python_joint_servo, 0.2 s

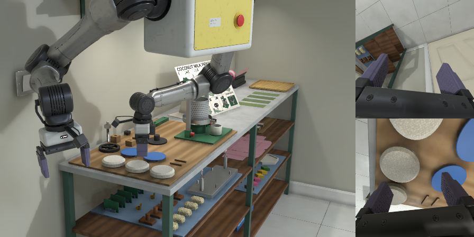R joints 27 23 -80 100 31 -83 29, 304 -51 82, 0 0 -100, 72 -70 0, 94. L joints 59 7 133 135 133 91 8, 56 447 228, -1 -9 -100, 30 95 -9, 94. Torso joints 631. Base. Camera -874 1055 668, 65 -71 -28, -74 -67 2
right.servo_j([0.465, 0.408, -1.390, 1.740, 0.534, -1.446, 0.503])
right.gripper.move(0.094)
left.servo_j([1.023, 0.129, 2.320, 2.349, 2.318, 1.580, 0.137])
left.gripper.move(0.094)
torso.move(0.631)
base.move(0.000, 0.000, 0.000)

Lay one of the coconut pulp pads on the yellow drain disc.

right.servo_j([0.445, 0.341, -1.407, 1.680, 0.498, -1.437, 0.521])
